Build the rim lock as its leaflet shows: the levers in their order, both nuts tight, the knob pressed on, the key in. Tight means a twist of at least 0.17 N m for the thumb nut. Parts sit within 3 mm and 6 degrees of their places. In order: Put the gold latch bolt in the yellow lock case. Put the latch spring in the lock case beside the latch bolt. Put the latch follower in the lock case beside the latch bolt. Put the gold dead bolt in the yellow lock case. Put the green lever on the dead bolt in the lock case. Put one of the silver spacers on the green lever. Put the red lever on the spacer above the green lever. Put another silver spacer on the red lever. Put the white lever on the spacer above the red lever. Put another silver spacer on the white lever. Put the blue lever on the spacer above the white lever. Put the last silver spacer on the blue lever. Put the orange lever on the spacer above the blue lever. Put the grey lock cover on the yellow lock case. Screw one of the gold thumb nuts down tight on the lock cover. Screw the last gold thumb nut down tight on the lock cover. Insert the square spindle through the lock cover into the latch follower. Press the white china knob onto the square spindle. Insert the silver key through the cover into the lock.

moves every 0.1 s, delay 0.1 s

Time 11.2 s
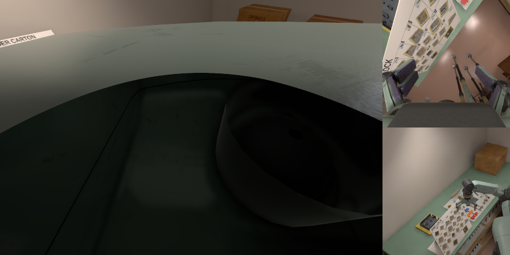C550 R416552155500600500507500600120e404533234 E414550

E514499
E534498
E560497
E587495
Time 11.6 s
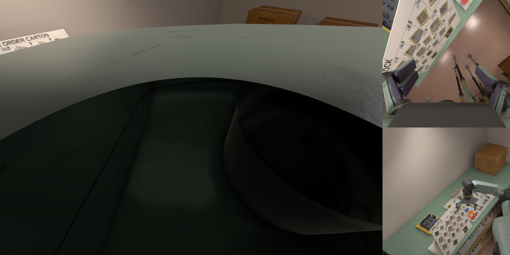C550 R409552164500600500518500598120e405533244 E420550

E612493
E635492
E655491
E668490
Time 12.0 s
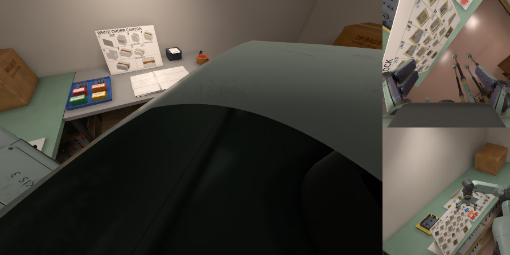C548 R389553217500600500564500577120e425533289 E450548

E678489
E684489
E683489
E676489
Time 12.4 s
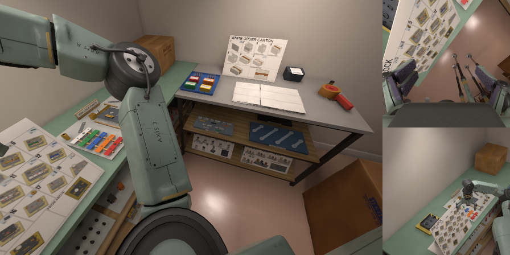C546 R411554296500600500599500511120e487534323 E494545

E664490
E649491
E629493
E606494
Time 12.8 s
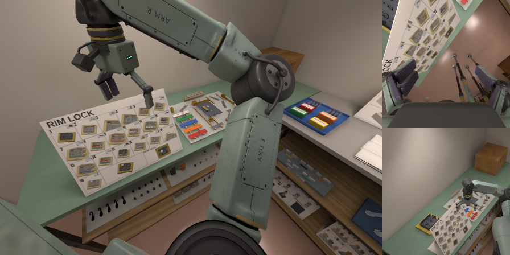C543 R471554336500600500586500448120e547535311 E531543

E580495
E551497
hold
hold
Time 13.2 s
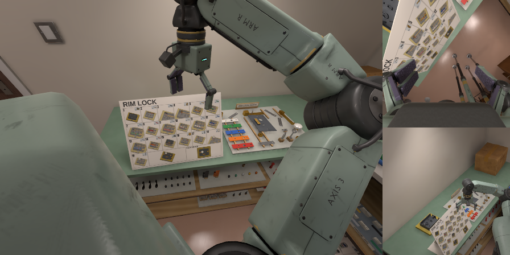C542 R502555339500600500568500427120e569536294 E547542

hold
hold
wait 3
B501499503
B504495510
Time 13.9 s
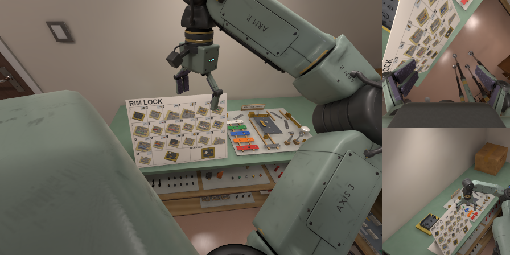C542 R504555339500600500567500426120e570536293 E548542

B509490519
B514485529
B519480540
B523476549
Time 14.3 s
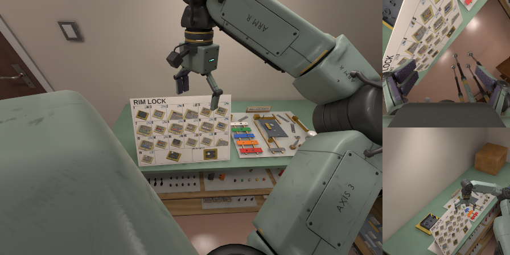C542 R504555339500600500567500426120e569536293 E548542

B527472557
B530469563
B534466570
B536464575
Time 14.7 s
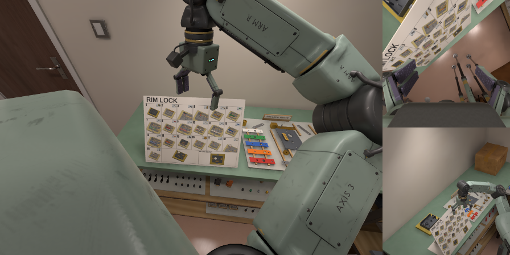C542 R504555339500600500567500426120e569536293 E548542

B539462580
B539462581
B539462581
B540461583
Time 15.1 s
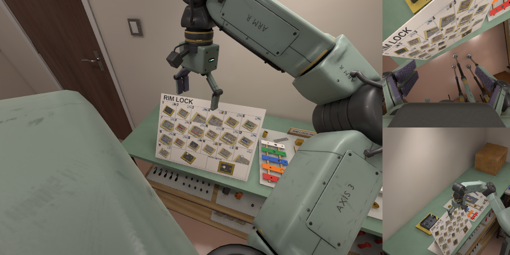C542 R504555339500600500567500426120e570536293 E548542

B539462580
B538463577
B535465573
B533466569
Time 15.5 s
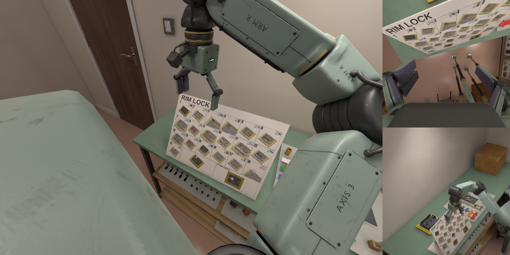C542 R504555339500600500567500426120e569536293 E548542

B530470562
B526474553
B522477547
B517481538
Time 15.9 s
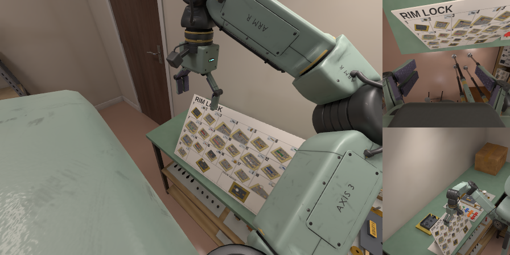C542 R504555339500600500567500426120e569536293 E548542

B512487527
B508492517
hold
hold
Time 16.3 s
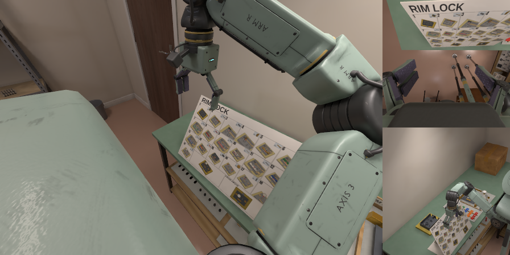C542 R504555339500600500567500426120e569536293 E548542

hold
hold
hold
E499500
E486501
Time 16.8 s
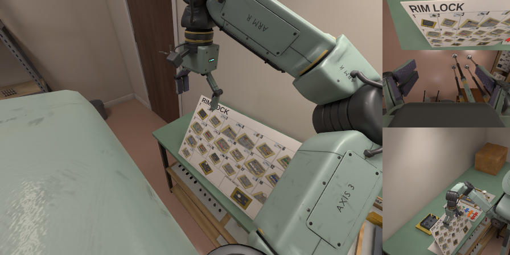C542 R504555339500600500567500426120e569536293 E548542

E461503
E428505
E395508
E369510
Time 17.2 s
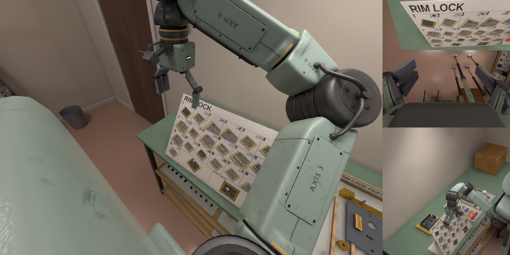C543 R478554337500600500582500443120e552535308 E535543

E349512
E341512
E342512
E356511
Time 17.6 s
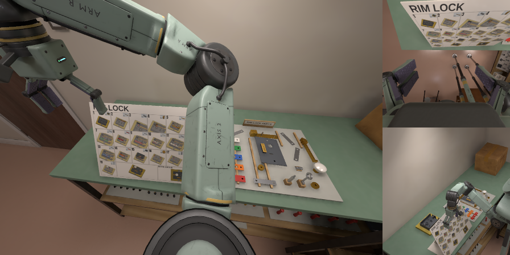C546 R417553303500600500600500504120e494534324 E498546

E377510
E408507
E443504
hold
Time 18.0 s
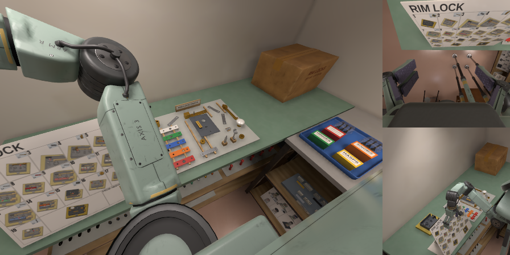C548 R392553260500600500588500547120e453533312 E472548

hold
hold
hold
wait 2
R499500505500502500500
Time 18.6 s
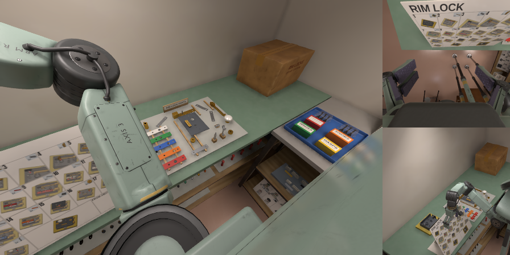C548 R391553256500600500587500550120e450533311 E470548

R497500513500506500494
R494500524500511500500
R492500533500515500489
R491500539500517500500
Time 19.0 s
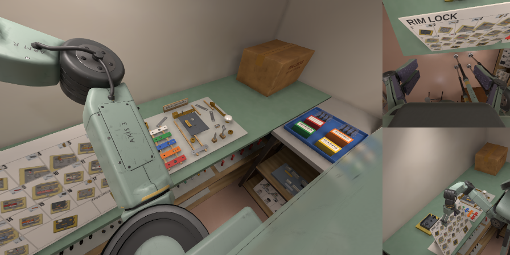C548 R389553265500600500593500537109e453534313 E470548

R491499542500518500495
R490500543500519500500
R490500542501519500493e512496503
R490500542501519500500
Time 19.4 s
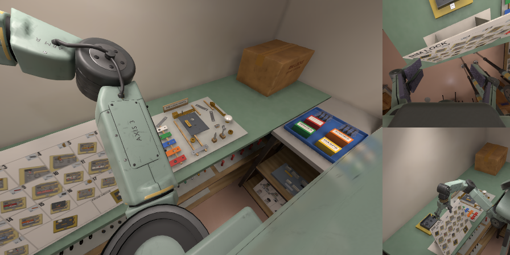C548 R385552282501600500599499512101e458534315 E470548

R490500543501519501492
R490500542500519501500
R490500543501519500492
R490500542501519500500
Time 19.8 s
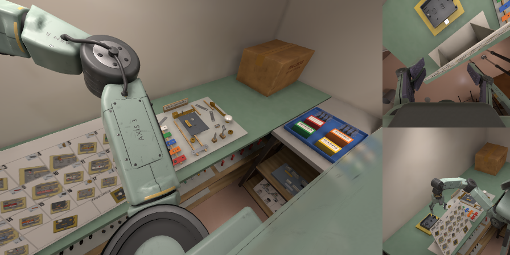C548 R381552300500600499599499484090e459533316 E470548

R490500542501519500494
R492502540501519501500
R494505535501518501495
R497509530501518501500
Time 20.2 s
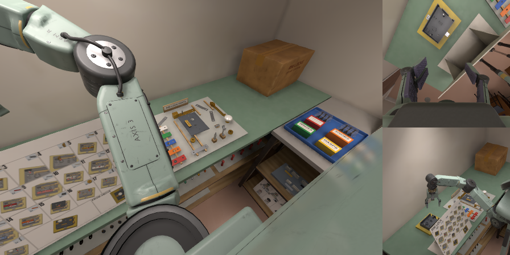C548 R378553316500600500591500458080e458533315 E470548

R500512526500519500497
R502514523500519500500
R502515522501519500497
R502516521501519500500
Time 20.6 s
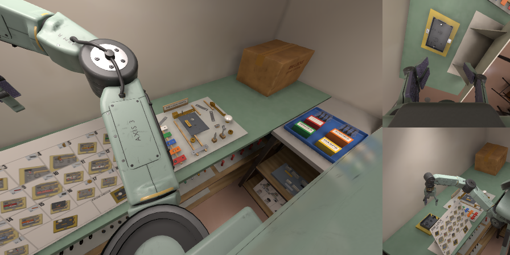C548 R378559327500600500576500435074e460536317 E470548

R503515522500519500497
R503514522500518500500
R502513519500516500500
R501510514500512500500
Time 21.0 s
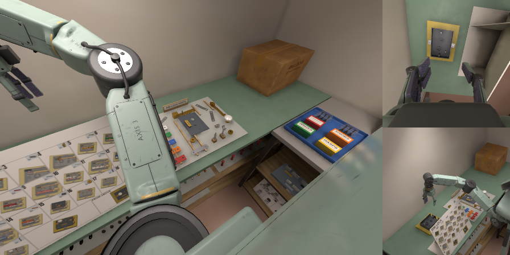C548 R379565335501600500557499418071e461538319 E470548

R501507509500508501500
R501503504501504501500
R500501501501501500503
hold
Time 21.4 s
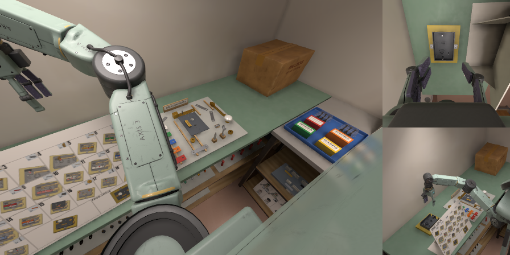C548 R380567338500600500551500414072e462539320 E470548

R500500500
R500500500500500500496
hold
R500500500
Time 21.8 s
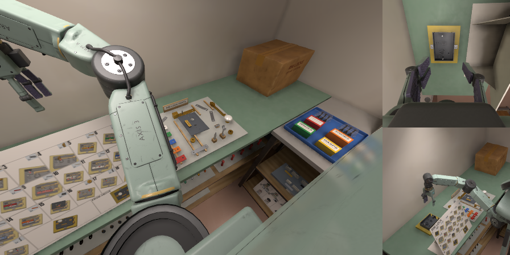C548 R380567338500600500551500414071e462539320 E470548

hold
hold
R505501503500501500500
R511503507500503500500
R520506513500506500500
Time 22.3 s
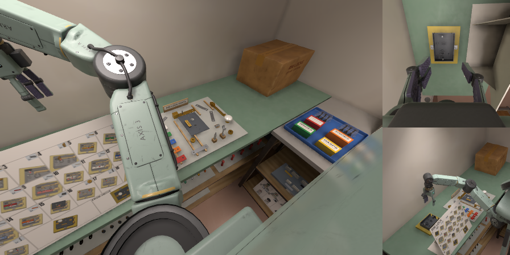C548 R382567339500600500549500413071e464539321 E470548

R528508517500508500500
R535510520500509500500
R537510521499510500500
R538510522499511500500
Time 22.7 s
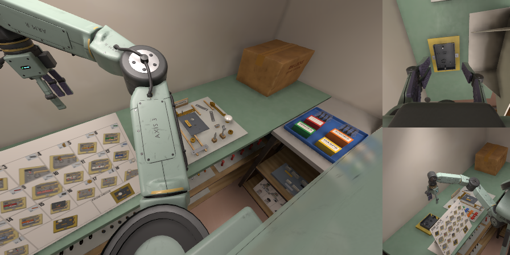C548 R395571347500600500538500407071e477540325 E470548

R538510522500511500500
R537510522500510500500
R537509522500510500500
R538509520500510499500
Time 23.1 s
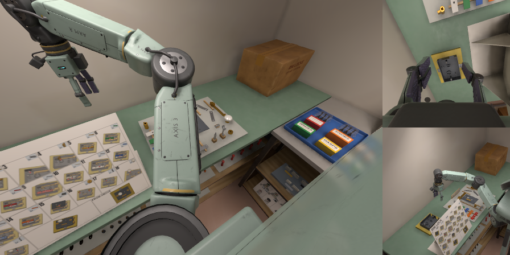C548 R410575356499600500524500403071e491542327 E470548

R540509519500510499500
R540510517499510500500
R541510516499511500500
R542510515500511500500
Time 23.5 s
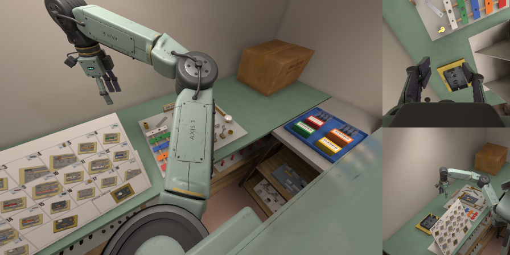C548 R427579363500600500509500400071e505545326 E470548

R541508515500511499500
R540508515500511499500
R540509516500511500500
R542510516500511500500
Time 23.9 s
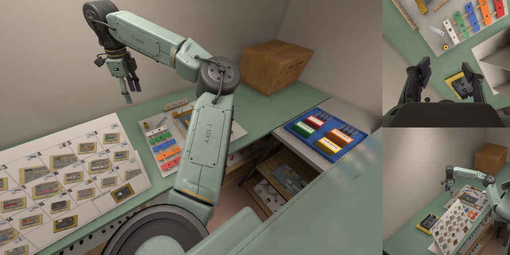C548 R444583369500600500493500400071e518547324 E470548

R542509515500511500500
R543509514500511499500
R542509514500510500500
R540509514500510500500
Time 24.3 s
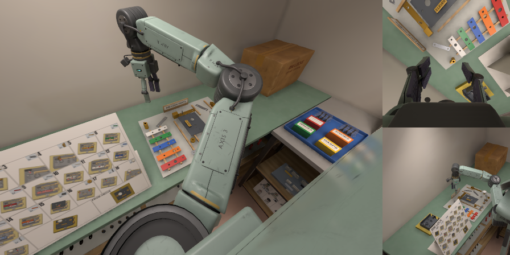C548 R461587375500600500477500403071e529549320 E470548

R536508513500509500500
R527505510500507499500
R517503507500505499500
R508501503
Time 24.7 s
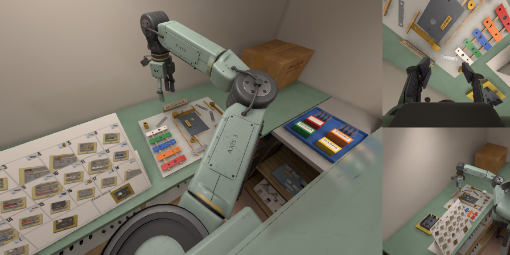C548 R473589380500600500467500405071e535550318 E470548

hold
R500500500
hold
R500500501500500500503
R504501503500502500500
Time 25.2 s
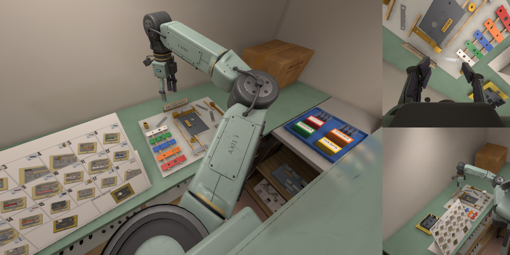C548 R474589380500600500467500406071e535550318 E470548

R511503506500504500495
R521506511500508500500
R530509517500511500489
R536511520500513500500
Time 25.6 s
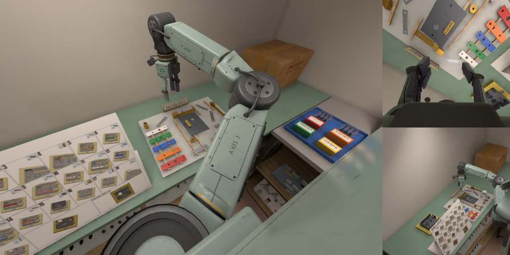C548 R480591383500600500459500409065e537551317 E470548

R539511521500514500496
R539511521500514500500
R540511522500514500496
R539511521501514500500
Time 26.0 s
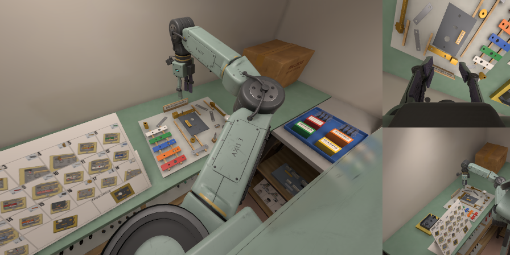C548 R496596392500600499442499419057e539554316 E470548

R538511521501514500496
R540512522501514499500
R538512522500514499496
R536514520500513499500
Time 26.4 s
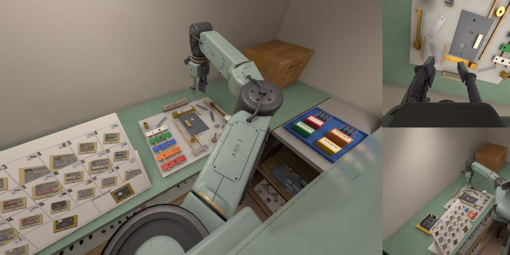C548 R512600401500600500427500432050e539557317 E470548

R535516519501512500497
R532519517501510500500
R529521516501509499500
R519517512501506499500
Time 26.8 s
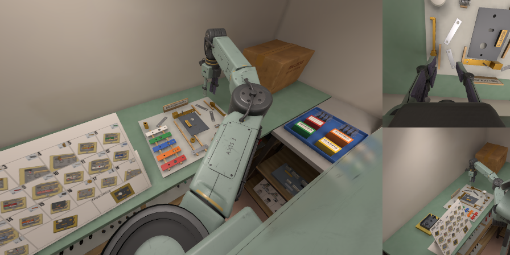C548 R526607409499600499416499445045e535561321 E470548

R512512507500504499500
R505506503
hold
hold
